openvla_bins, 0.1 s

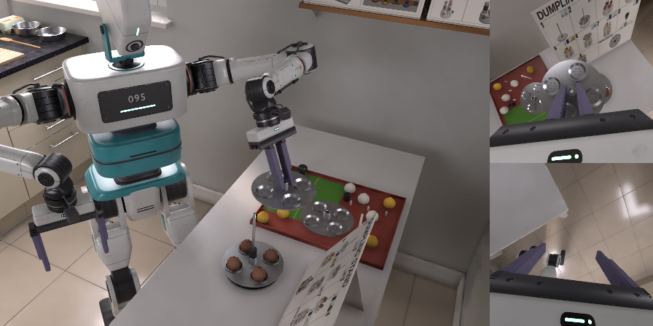R -417 230 1107, -2 83 56, -89 24 -38, 128. L 107 53 1196, 27 93 25, -76 37 -54, 22. Base. Camera 1758, 2 -83 -56

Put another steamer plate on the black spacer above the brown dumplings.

128 128 128 128 128 128 255 117 134 120 128 128 129 30 128 128 128
